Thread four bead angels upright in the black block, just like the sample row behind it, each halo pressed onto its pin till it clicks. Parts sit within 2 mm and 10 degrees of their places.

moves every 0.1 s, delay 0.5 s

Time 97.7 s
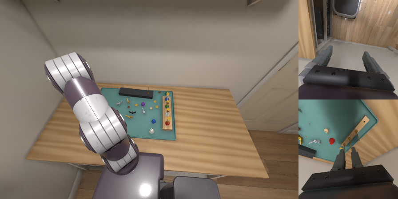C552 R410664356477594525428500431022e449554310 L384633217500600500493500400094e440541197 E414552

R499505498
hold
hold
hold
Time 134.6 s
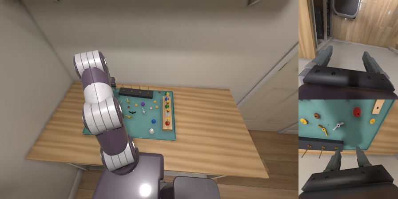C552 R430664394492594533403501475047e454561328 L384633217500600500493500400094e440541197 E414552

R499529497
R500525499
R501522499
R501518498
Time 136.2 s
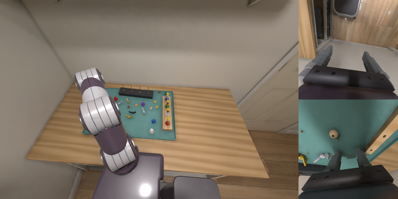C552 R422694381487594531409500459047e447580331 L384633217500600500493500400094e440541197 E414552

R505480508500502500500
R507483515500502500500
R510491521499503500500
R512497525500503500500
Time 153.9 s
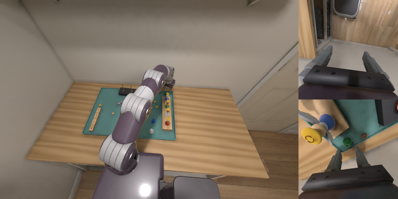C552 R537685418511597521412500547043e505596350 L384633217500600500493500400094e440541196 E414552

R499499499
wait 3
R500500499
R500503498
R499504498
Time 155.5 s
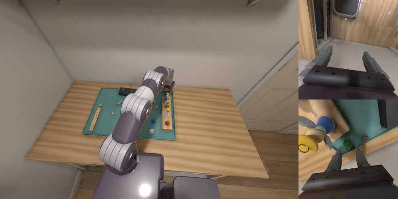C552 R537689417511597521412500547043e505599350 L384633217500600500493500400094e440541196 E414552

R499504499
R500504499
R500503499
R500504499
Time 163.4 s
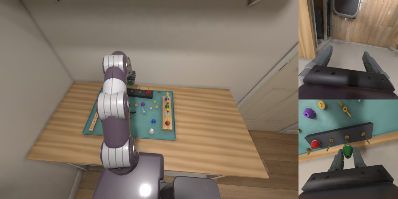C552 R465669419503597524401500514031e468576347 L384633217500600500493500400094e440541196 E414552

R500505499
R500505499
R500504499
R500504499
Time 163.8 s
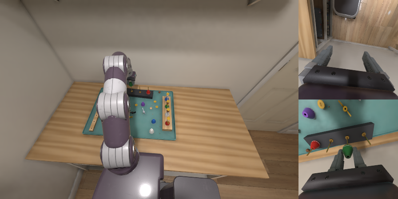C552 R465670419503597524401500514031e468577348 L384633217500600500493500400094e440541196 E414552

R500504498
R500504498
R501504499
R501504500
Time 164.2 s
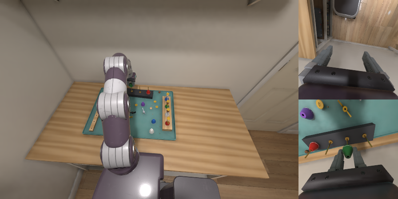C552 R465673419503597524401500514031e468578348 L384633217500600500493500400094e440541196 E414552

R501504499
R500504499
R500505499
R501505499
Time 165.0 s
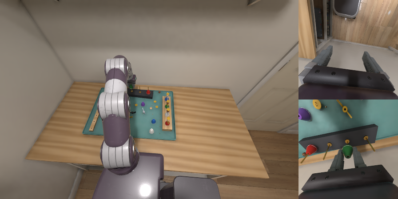C552 R465678419503597524401500514031e468582350 L384633217500600500493500400094e440541196 E414552

R501504499
R500504499501500500500
R500504499
R500504499
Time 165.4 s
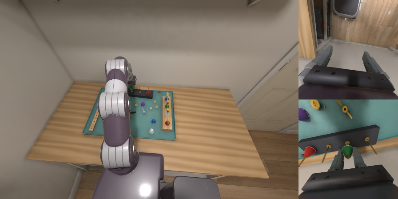C552 R465680419503597524401500514031e468583350 L384633217500600500493500400094e440541196 E414552

R500504499
R500505499
R501505499
R501504499
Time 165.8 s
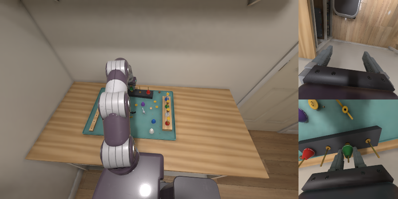C552 R465683419503597524401500514031e468585351 L384633217500600500493500400094e440541196 E414552

R501503499
R501502499
R501501498
R501501498
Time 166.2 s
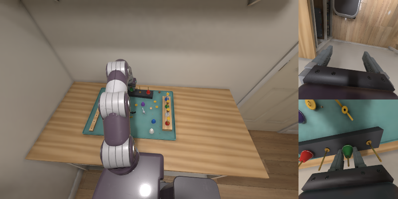C552 R465685419503597524401500514031e468586351 L384633217500600500493500400094e440541196 E414552

hold
hold
R501500499500500500513
hold
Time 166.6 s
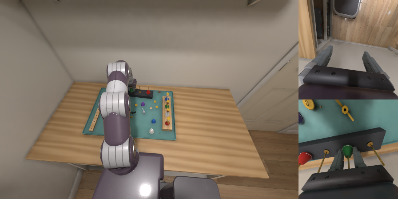C552 R465687419503597524401500514031e468587352 L384633217500600500493500400094e440541196 E414552

hold
hold
hold
hold
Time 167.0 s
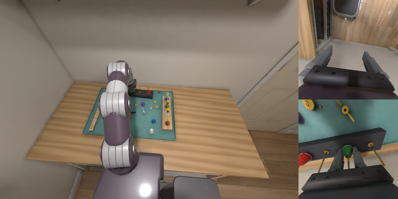C552 R465687419503597524401499514040e468587352 L384633217500600500493500400094e440541196 E414552

R500493499
R499487499
R499483499
R500480499
R501476499
R502472499
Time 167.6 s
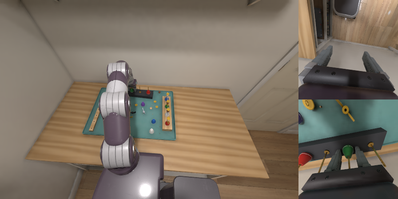C552 R465687419503597524401500514044e468587351 L384633217500600500493500400094e440541196 E414552

R502468499
R502467496
R506470489
R511476482499500499504
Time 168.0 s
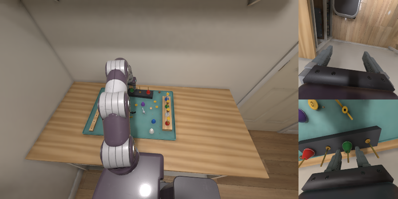C552 R465679419503597525401499514044e468581349 L384633217500600500493500400094e440541196 E414552

R517486474500501499500
R522496468501503500500
R523502466501504500497
R523503466501504499500
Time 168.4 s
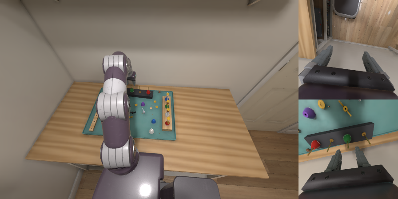C552 R465666418503597525401499514044e469572344 L384633217500600500493500400094e440541196 E414552

R522502466501504499500
R521501465501505499500
R521502465501506499500
R522503465501505499500
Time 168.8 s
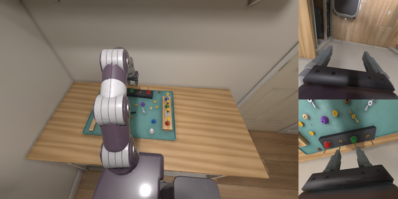C552 R473661406504596526401500517047e473562336 L384633217500600500493500400094e440541196 E414552

R523502466501505499500
R523501467501505499500
R522502467501505499500
R522503468502505499500
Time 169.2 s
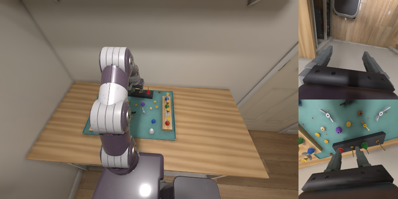C552 R483663392507596528403500523045e477556326 L384633217500600500493500400094e440541196 E414552

R523503468501504499500
R523504467501504499500
R522508468
R520513470
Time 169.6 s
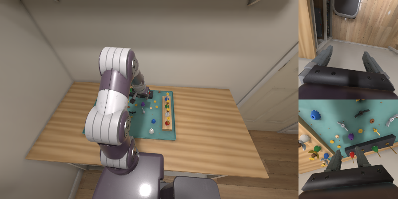C552 R493664377510595530405500531045e481553318 L384633217500600500493500400094e440541197 E414552

R515518477
R511522484
R506523490
R503522494
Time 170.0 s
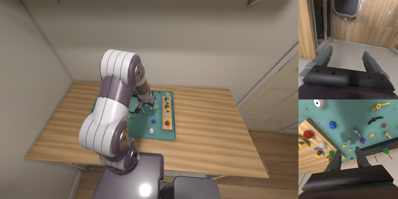C552 R502666364513594532407500536045e485552311 L384633217500600500493500400094e440541197 E414552

R502518497
R501514498e503513504
R501511498
R501508499
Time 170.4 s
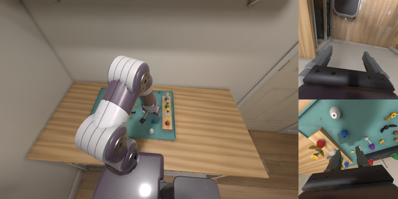C552 R508675355513594532407500537045e489559311 L384633217500600500493500400094e440541197 E414552

hold
hold
R500499499
hold
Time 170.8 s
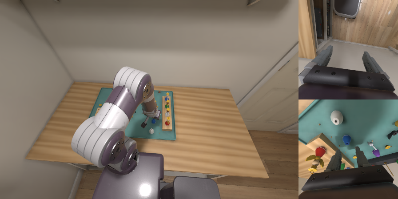C552 R508683354513594531407501537045e490565312 L384633217500600500493500400094e440541197 E414552

hold
R500501500
R500503500
R500504500e504502508 Le500501500
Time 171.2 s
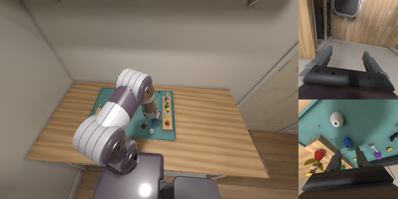C552 R509685354513594531407501537045e490566312 L384633217500600500493500400094e440541197 E414552

R500505500
R500505500
R500504500
R500504499
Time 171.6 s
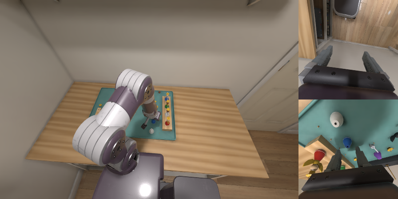C552 R509686354513594532407501537045e490567313 L384633217500600500493500400094e440541197 E414552

R500504498
R500504499
R500504500
R500505500
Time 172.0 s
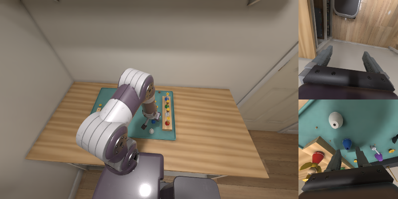C552 R509688354513594531407501537045e491568315 L384633217500600500493500400094e440541197 E414552

R500505499
R500505499
R500504500
R500503500
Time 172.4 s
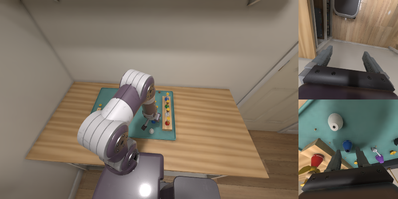C552 R509690354513594532407501537045e492570316 L384633217500600500493500400094e440541197 E414552

R500504499
R500504499
R500504499
R500504499
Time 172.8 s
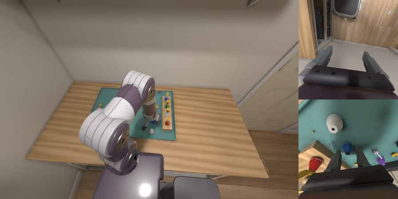C552 R509693354513594531407501537045e492572318 L384633217500600500493500400094e440541197 E414552

R500504498
R500502498
R500499499
hold
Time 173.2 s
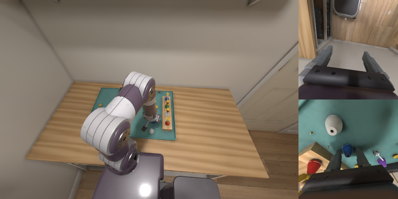C552 R509695354513594532407501537045e493574319 L384633217500600500493500400094e440541197 E414552

hold
hold
hold
hold
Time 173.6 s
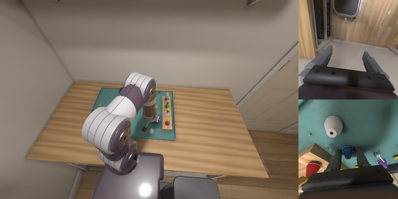C552 R509696354513594532407500537045e493575319 L384633217500600500493500400094e440541197 E414552

R500499499500500500497
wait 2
R500499499500500500497
hold
R500499499500500500497
hold
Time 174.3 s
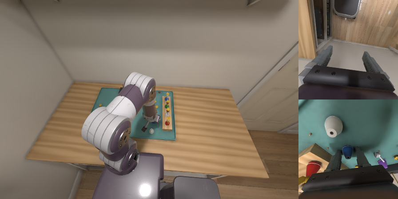C552 R509696354513594531407501537042e493575319 L384633217500600500493500400094e440541197 E414552

R500499499500500500497
hold
R500499500500500500497
hold
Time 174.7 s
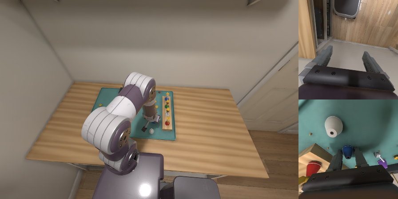C552 R509696354513594531407501537036e493575319 L384633217500600500493500400094e440541197 E414552

R500500499500500500497
hold
hold
hold
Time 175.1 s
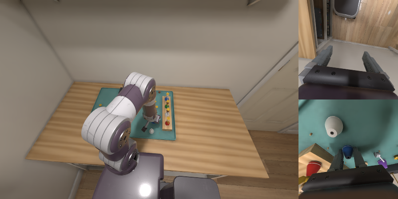C552 R509696354513594531407501537031e493575319 L384633217500600500493500400094e440541197 E414552

hold
R500495499
R500491499
R500486499
R501482500
R501479500
R501478500
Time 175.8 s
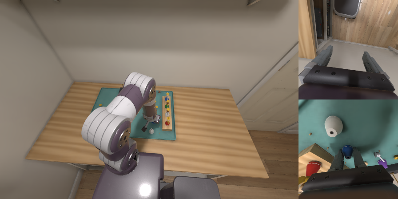C552 R509696354513594531407501537031e493574319 L384633217500600500493500400094e440541197 E414552

R501475500
R500472499
R498468500
R495467504500499500500
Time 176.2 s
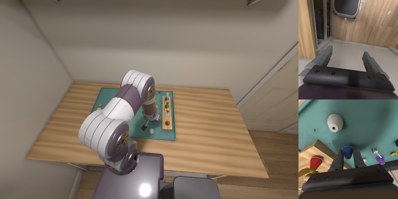C552 R509689354513594531407501537031e491568315 L384633217500600500493500400094e440541197 E414552

R490468510500497501500
R485470516500496501500
R481479522500496500500
R477487526500496500500
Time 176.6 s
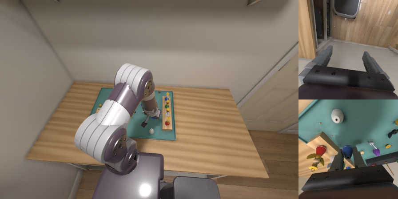C552 R509677354513594531407501537031e489557311 L384633217500600500493500400094e440541197 E414552

R474492528500495501500
R473497528500495501500
R472500529501495501500
R472500529501495501500
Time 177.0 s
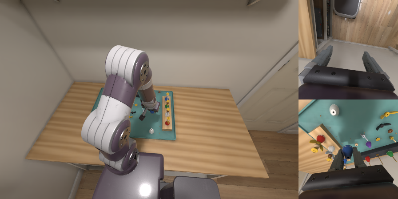C552 R504664360512594532406501533031e485547313 L384633217500600500493500400094e440541197 E414552

R472500528501495500500
R473500527501495500500
R473500527501495501500
R474500528501496501500
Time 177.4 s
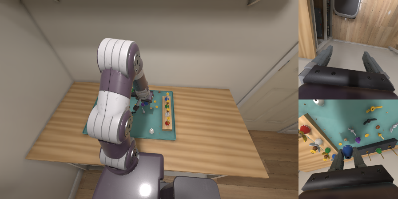C552 R493661372509594532404501526031e480547319 L384633217500600500493500400094e440541197 E414552

R475500528500496501500
R475499528500497501500
R474498528501498501500
R474498528
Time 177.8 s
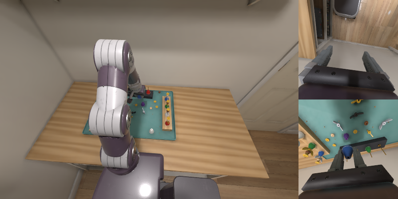C552 R481661385507594533402501519031e475551326 L384633217500600500493500400094e440541197 E414552

R474498528501499500500
R475498528
R477498527
R478499524
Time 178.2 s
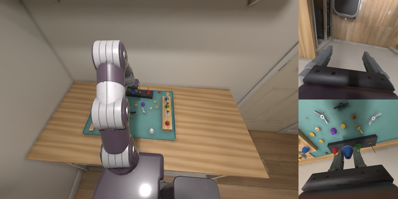C552 R470661397505594533401500515031e470556332 L384633217500600500493500400094e440541196 E414552

R481500521
R483502519
R487506515
R490509510
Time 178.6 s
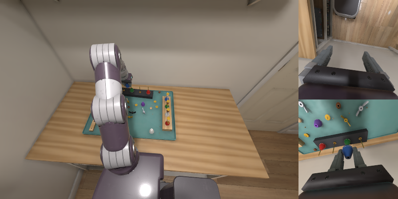C552 R459660410505594533401500514031e464562339 L384633217500600500493500400094e440541196 E414552

R495511505
R498511501
R500509500
R501506499
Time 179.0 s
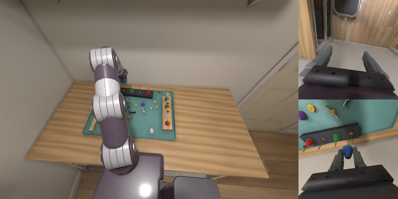C552 R450662419505594533401500514031e460569344 L384633217500600500493500400094e440541196 E414552

R501502499
hold
hold
hold
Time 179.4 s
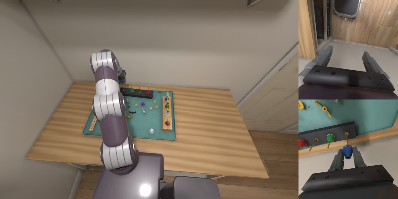C552 R448667422505594533401500514031e459574347 L384633217500600500493500400094e440541196 E414552

hold
hold
R501498499
hold
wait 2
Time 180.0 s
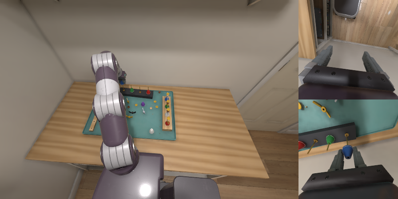C552 R448668422505594534401500514031e459574347 L384633217500600500493500400094e440541196 E414552

R501499499
R501500499
R500500498
R500500498
R500501498
R500502499
R500502499
R500502499
R501503499
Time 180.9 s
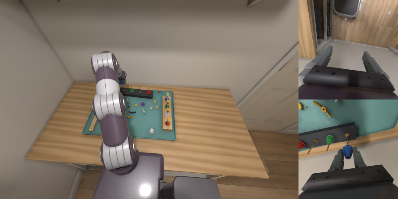C552 R448668422505594534401500514031e459574347 L384633217500600500493500400094e440541196 E414552

R501503499
R501503498
R501504498
R501504499
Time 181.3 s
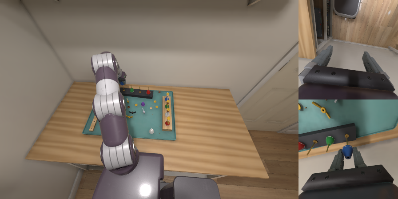C552 R448670421505594534401500514031e458575347 L384633217500600500493500400094e440541196 E414552

R501504499
R501504499
R501504499
R501504499
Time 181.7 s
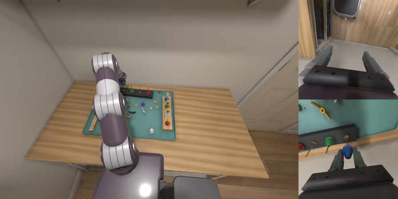C552 R448672421505594534401500514031e458576348 L384633217500600500493500400094e440541196 E414552

R501505499
R500505499
R500504499
R500504499
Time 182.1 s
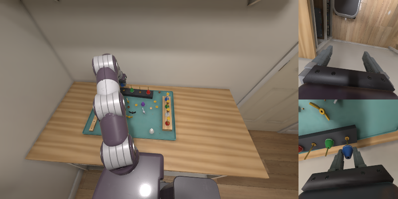C552 R448674421505594534401500514031e458577348 L384633217500600500493500400094e440541196 E414552

R500504499
R500504500
R501504499
R501504499
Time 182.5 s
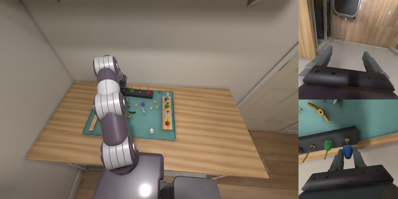C552 R448677421505594534401500514031e458579349 L384633217500600500493500400094e440541196 E414552

R501504499
R500504499
R500504499
R501504498
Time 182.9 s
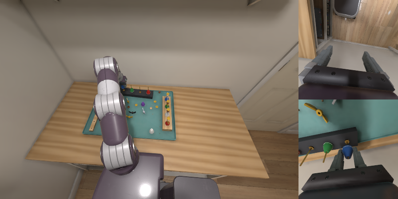C552 R448679422505594534401500514031e458581350 L384633217500600500493500400094e440541196 E414552

R501504498
R501505499
R501504500
R501504499
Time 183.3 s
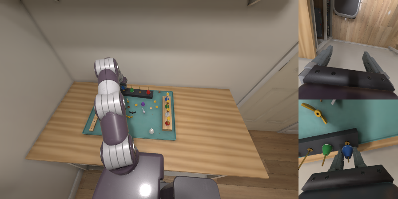C552 R448682422505594534401500514031e458583351 L384633217500600500493500400094e440541196 E414552

R500504499
R500504499
R500503499
R501502499
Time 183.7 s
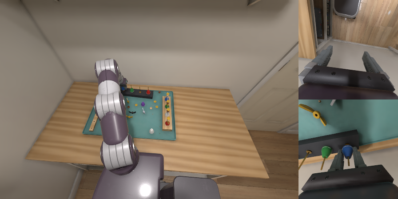C552 R448684421505594534401500514031e457584351 L384633217500600500493500400094e440541196 E414552

R501501499
R501501499
hold
hold
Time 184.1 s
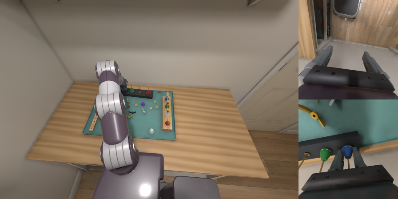C552 R448687422505594534401500514031e457586352 L384633217500600500493500400094e440541196 E414552

hold
R501500499500500500513
hold
hold
